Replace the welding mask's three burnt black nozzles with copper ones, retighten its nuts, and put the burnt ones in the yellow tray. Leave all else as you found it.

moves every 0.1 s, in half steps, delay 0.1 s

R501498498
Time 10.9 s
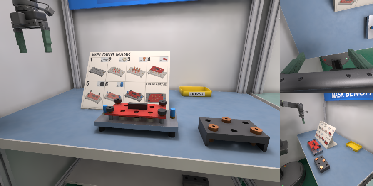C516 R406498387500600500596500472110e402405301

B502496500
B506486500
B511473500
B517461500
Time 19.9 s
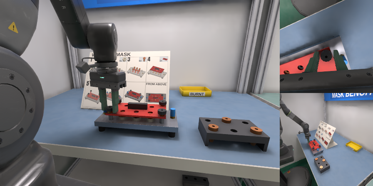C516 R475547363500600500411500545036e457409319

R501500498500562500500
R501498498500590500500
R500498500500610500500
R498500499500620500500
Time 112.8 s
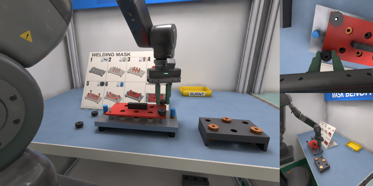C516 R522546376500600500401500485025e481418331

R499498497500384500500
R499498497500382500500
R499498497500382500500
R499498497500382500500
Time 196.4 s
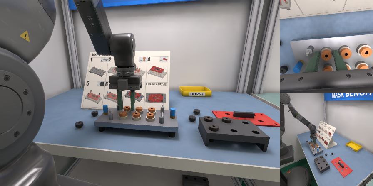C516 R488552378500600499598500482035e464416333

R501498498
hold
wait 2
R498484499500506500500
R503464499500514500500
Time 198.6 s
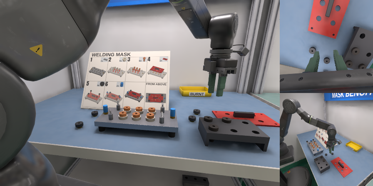C516 R575539380500600499516500401035e507431335

R614512500501540498500
R603526499501538498500
R575544501501528498500
R545556500501516498500
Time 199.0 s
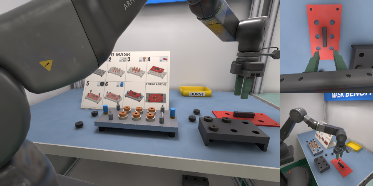C516 R599543380499600500487500401035e522447338

R519548500
R504532500501502498500
R498514499
hold
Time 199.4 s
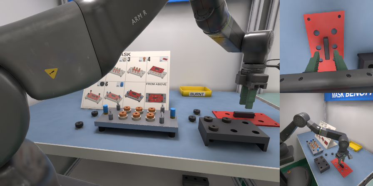C516 R603552380500600500482500402035e528455340

hold
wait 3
R496496500
R494496501
hold
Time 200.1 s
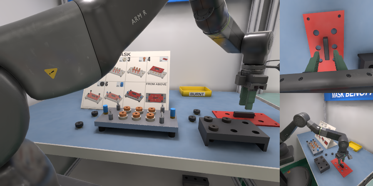C516 R603552380500600500483500402035e528455340

hold
hold
R499508497
R502522497
R501534498
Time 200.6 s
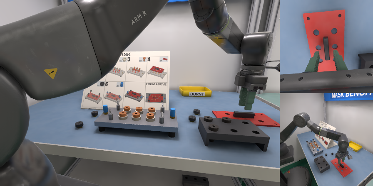C516 R602553380500600500483500402035e528456340

R498538499
R497534498
R498522499
R498508499
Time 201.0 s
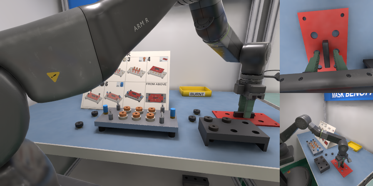C516 R603561380500600500483500402035e530460341

hold
hold
R498498499500502500465
hold
hold
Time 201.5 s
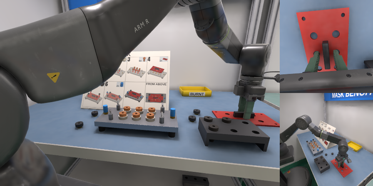C516 R603562380500600500482500402035e530460341

hold
hold
hold
hold
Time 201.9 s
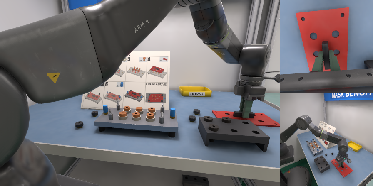C516 R603562380500600500482500402014e530460341

hold
R497480498
R497458498
R498420499
R491394499
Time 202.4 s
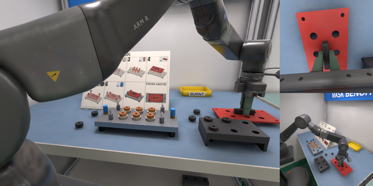C516 R603557380500600500482500402014e529458341

R460394496
R422416492
R391450489
R376478486
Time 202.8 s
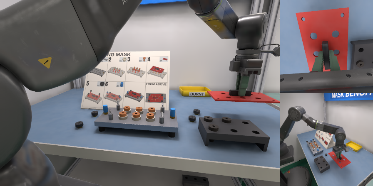C516 R592538379500600501482501402014e520444337

R369494485
R368496487
R368496487499498502500
R368496487
